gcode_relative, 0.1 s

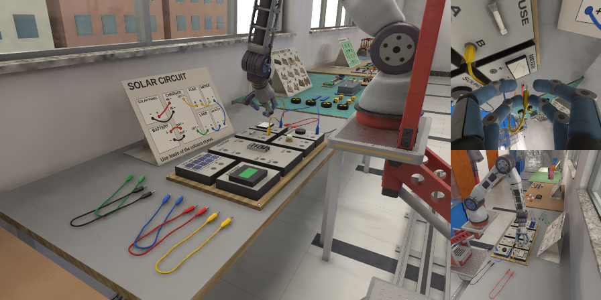R 682 -137 120, 15 -60 -78, 93 -18 32, 22, tips 18 -20 130, 18 18 128, -18 11 145, -18 -12 145. Base. Camera 128 991 451, 51 -78 -37, -84 -54 -1

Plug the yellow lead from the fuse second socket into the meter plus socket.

G91 G1 X-8.0 Y1.6 Z-2.3 A1.0 B3.2 C1.2 S22.1
